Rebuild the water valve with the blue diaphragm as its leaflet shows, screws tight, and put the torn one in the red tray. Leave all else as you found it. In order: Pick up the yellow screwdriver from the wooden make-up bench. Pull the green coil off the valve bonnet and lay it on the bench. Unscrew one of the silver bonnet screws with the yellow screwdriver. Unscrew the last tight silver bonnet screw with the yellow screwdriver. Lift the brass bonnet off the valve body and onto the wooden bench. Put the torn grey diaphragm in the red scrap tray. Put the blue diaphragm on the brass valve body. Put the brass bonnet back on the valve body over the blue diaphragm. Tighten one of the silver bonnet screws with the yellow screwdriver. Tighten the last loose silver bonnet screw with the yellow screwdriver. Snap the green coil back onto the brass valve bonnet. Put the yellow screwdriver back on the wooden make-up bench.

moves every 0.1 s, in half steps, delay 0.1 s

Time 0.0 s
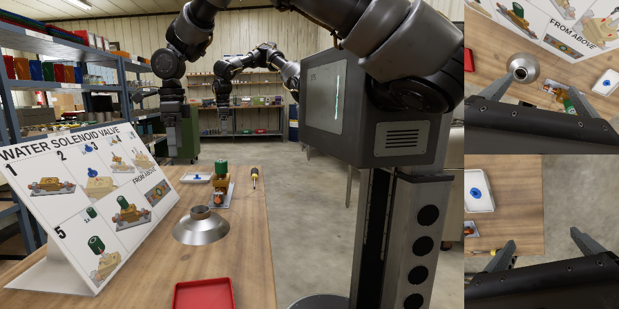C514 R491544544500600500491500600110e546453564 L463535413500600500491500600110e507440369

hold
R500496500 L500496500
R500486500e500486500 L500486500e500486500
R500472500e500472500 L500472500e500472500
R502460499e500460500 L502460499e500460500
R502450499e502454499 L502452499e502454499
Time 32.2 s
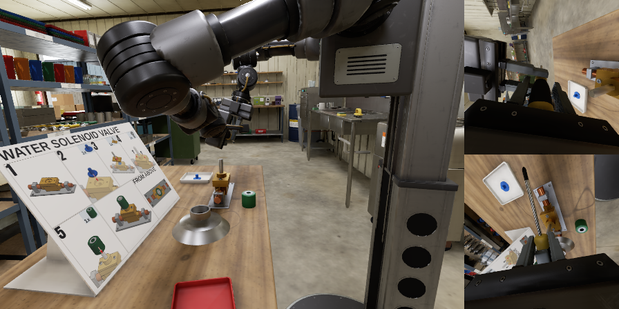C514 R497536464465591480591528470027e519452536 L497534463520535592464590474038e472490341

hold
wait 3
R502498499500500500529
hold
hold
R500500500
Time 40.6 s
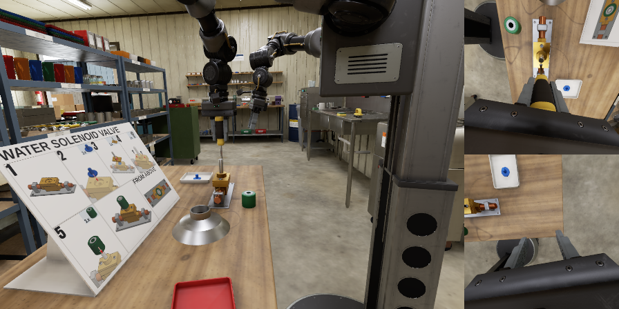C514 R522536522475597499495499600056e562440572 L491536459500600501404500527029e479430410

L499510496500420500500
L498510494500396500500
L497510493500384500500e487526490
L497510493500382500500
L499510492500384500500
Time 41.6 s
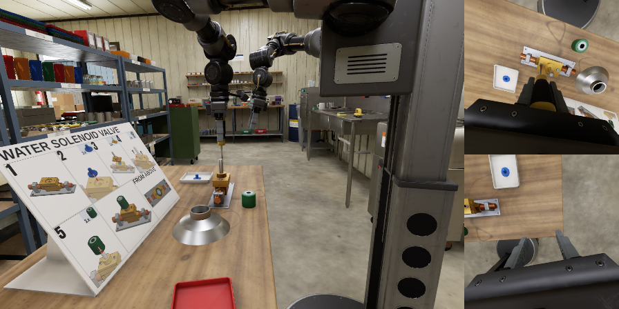C514 R522535522475597499495500600056e562440572 L491536458498600501508501400029e473442405

L506510493497382497500e502506506
L505510496497384497500e503504507
L506510498497384497500e504504509
L506510500497384497500e500514506
L506510500499380496500e503508507
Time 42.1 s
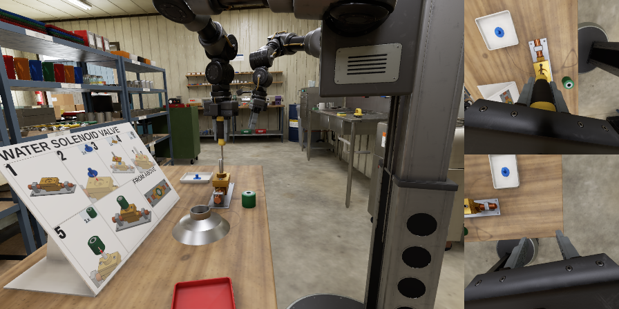C514 R522535522476597499495500600056e562440572 L492536458498600500592501460029e474442406

L504510500499382496500e498510501
L504510500499384496500e494520496
L503510501500390496500e494532496
L502510499500430496500e493526492
Le496512495
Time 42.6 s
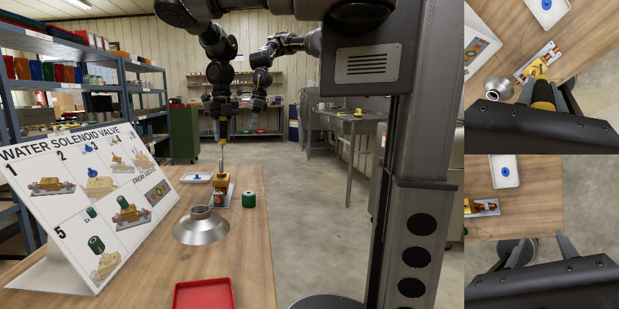C514 R522536522476597499495500600056e562440572 L493536458499600500582501557029e474444406

L502510499499494496500
L504510499
hold
L504508499
L504494499e502484499
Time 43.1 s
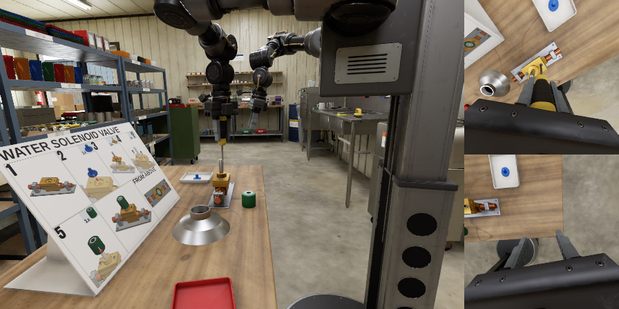C514 R522536522476597499495500600056e562440572 L493536458499600499579501562029e474445406

L504480499500508496500e506462500
L503480497501550497500e506462498
L500490496500592500500e508468503
L500498494500614500500e509474505
L498500494500616500500
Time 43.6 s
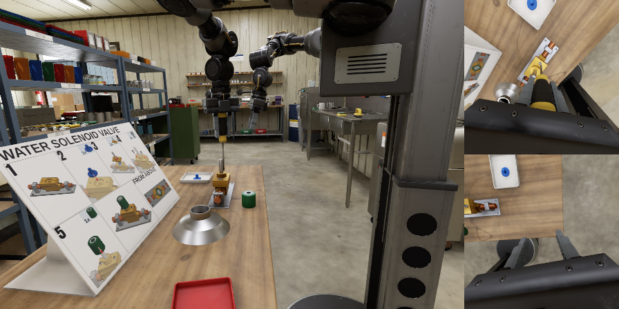C514 R522535522476597499495500600056e562440572 L493534458501600499598500520029e475438406

L496502495500616500500
L494502496500618500500
L494502496501618502500
L495500498501618502500
L496500500500616500500
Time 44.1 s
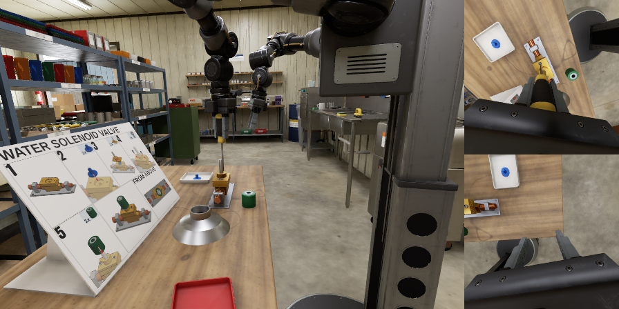C514 R522536522476597499495500600056e562440572 L492534457499600499563500422029e477433407

L496500501500616500500e511478506
L494500502500618500500
L494500502500616500500e514474509
L497498503502618499500
L500498504502620499500
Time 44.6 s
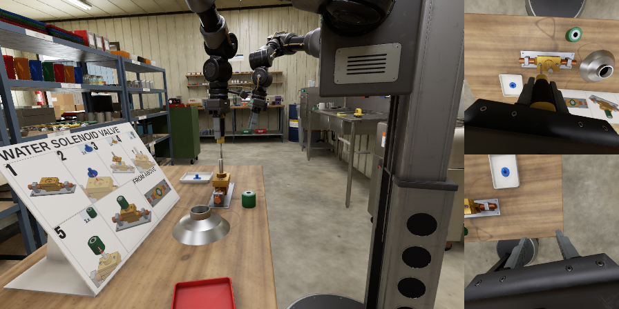C514 R522535522476597499495500600056e562440572 L491534457499600500461500408029e480427409

L500500504501618502500e500500500
L500500504501618502500
L500500504500616500500e497506499
L500500506500618500500
L504500505500618500500e498506501
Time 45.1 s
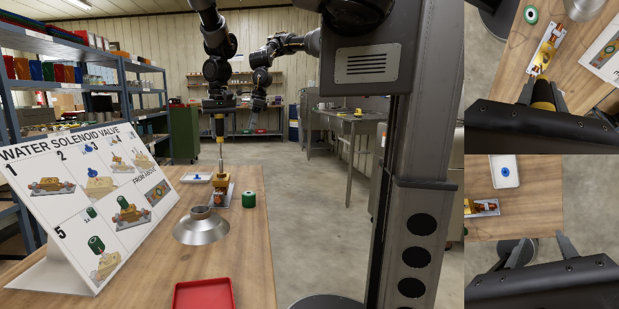C514 R522536522476597499495500600056e562440572 L491534459500600501400500492029e481425410

L504498505500618500500
L505500502500618500500e498506501
L504500500500610500500
L504500499500568500500
L502500499500526500500
